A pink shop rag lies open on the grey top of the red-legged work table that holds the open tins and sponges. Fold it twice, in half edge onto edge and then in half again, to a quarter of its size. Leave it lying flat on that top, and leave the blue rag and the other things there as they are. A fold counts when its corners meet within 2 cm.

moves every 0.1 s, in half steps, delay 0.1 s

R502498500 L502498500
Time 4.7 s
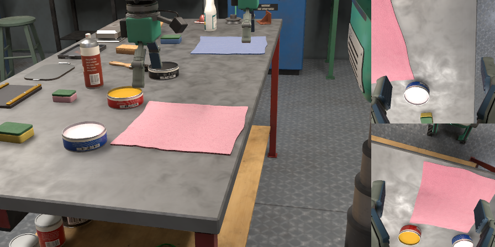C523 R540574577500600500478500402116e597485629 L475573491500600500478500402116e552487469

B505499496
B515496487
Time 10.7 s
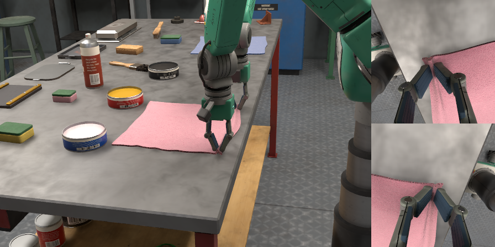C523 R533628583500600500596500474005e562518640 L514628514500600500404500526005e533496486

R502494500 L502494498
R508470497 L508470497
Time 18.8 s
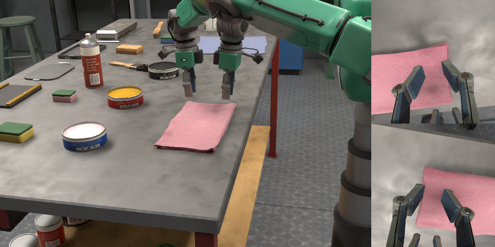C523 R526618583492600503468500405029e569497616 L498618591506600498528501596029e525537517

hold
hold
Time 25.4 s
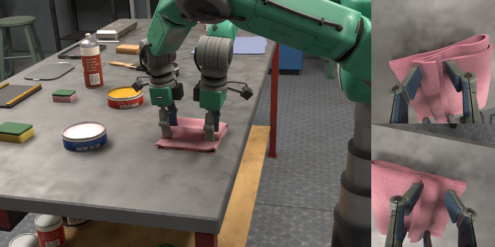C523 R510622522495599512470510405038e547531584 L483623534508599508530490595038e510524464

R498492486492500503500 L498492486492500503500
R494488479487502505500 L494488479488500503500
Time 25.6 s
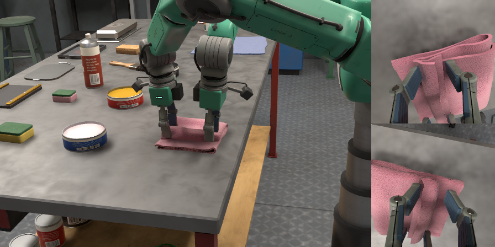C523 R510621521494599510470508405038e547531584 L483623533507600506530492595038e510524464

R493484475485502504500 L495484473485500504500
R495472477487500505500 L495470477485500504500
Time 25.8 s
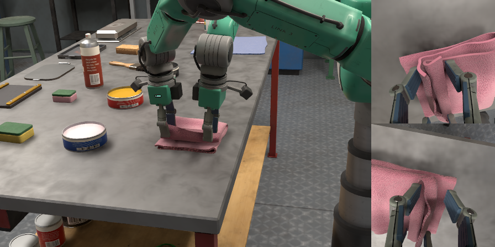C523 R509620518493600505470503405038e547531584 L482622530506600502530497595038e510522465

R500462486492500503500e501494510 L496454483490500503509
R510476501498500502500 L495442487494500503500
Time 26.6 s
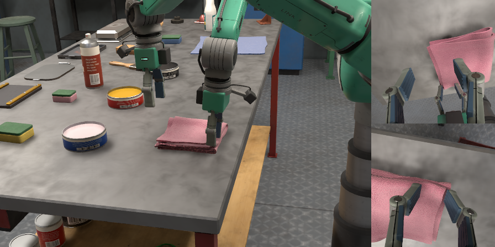C523 R511623517492600503470500405038e547531585 L475597523504600496530503595060e517511460

hold
hold
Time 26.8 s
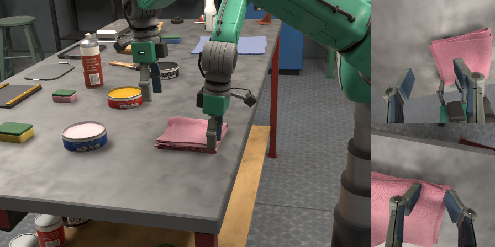C523 R511625517492600503470500405038e547532584 L474593522504600496530503595060e517509459

hold
L502496500
hold
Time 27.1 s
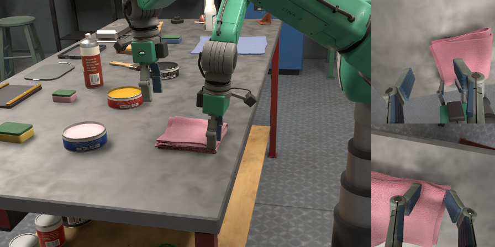C523 R511625517492600503470500405038e547532584 L474593522504600495530503595060e517509459

hold
R504496504 L504494502
hold
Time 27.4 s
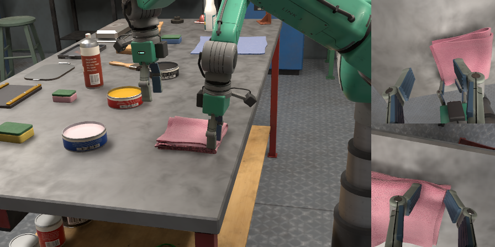C523 R511625517492600503470500405038e547532584 L474593522504600495530503595060e517509459

hold
R502498502
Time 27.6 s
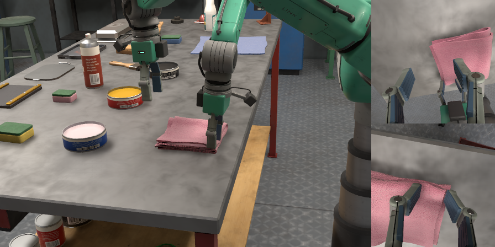C523 R511625517492600503470500405038e547531585 L474593522504600495530503595060e518509459

Re496512504 L502498500
hold
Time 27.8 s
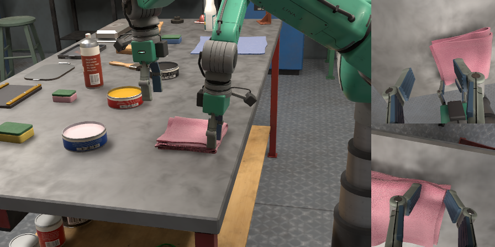C523 R511625517492600503470500405038e547531585 L474593522504600495530503595060e518509459

hold
R504476500
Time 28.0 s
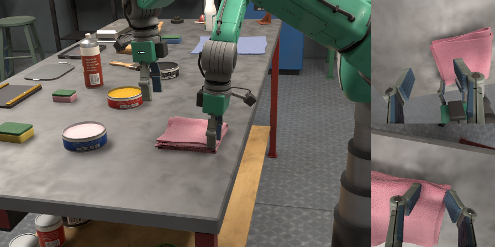C523 R511625517492600503470500405038e547532585 L474593522504600495530503595060e517509459

R504454502500500500507
R506442515
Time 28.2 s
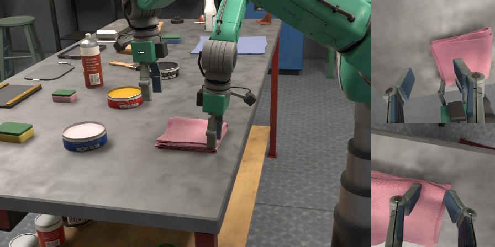C523 R511623517492600503470500405038e547531585 L474593522504600495530503595060e517509459

R512438532500500500516e508468537
R516430548e512460556
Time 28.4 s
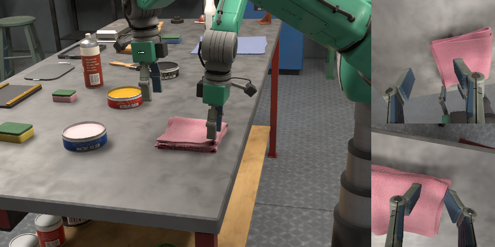C523 R512617518492600503470500405038e548527587 L474593522504600495530503595060e517509459

R521428563500500500515e519452565
R524430571e522452571
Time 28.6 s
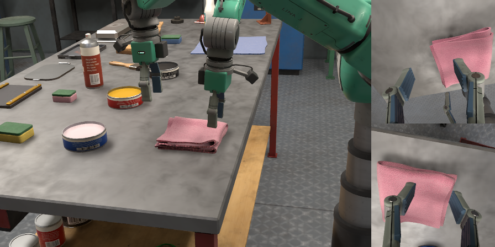C523 R513612521492600503470500405054e550522593 L474593522504600495530503595060e517509459

R526434573e524460573
R523444563
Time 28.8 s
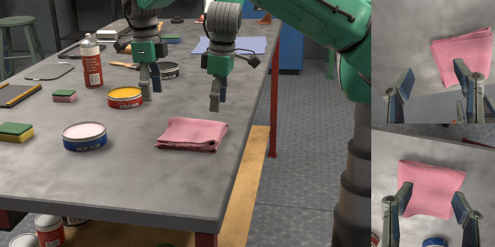C523 R515603531491600502470500405060e552516601 L474593522504600495530503595060e517509459

R516458548
R509476525
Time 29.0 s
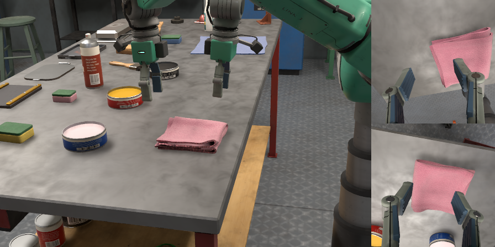C523 R518596538491600502470499405060e556512609 L474593523504600495530503595060e517509459

R505490509
hold
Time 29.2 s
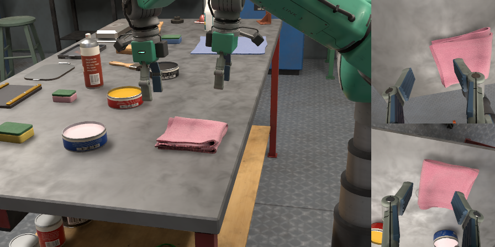C523 R519594541492600502470500405060e557510612 L474593523504600495530503595060e517509459

hold
hold
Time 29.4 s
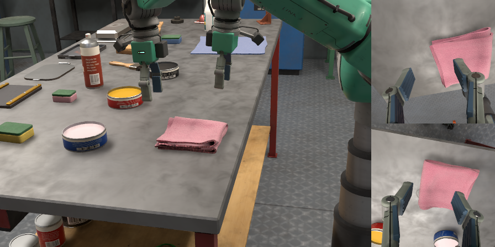C523 R519593541492600503470500405060e557510612 L474593522504600495530503595060e517509459

hold
hold
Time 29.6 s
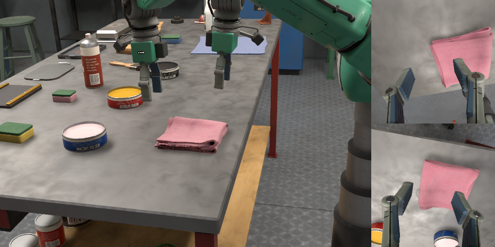C523 R519594541492600503470500405060e557510612 L474593522504600495530503595060e517509459

hold
hold
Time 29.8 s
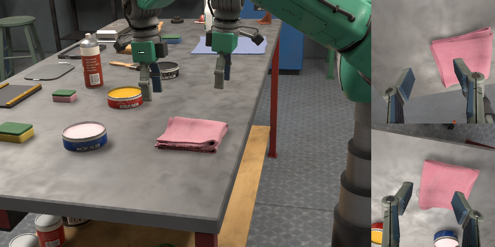C523 R519594541492600503470500405060e557510612 L474593522504600495530503595060e517509459

hold
hold
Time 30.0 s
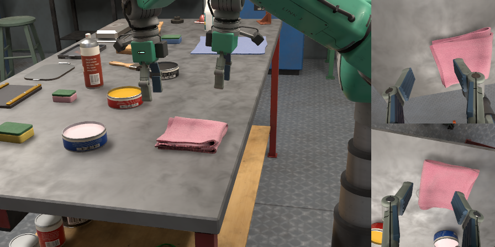C523 R519594541492600503470500405060e557510612 L474593522504600495530503595060e517509459

hold
hold
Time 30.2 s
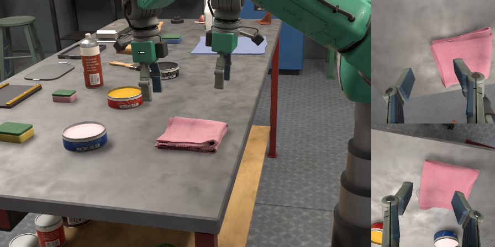C523 R519594541492600503470500405060e557510612 L474593522504600495530503595060e517509459

done
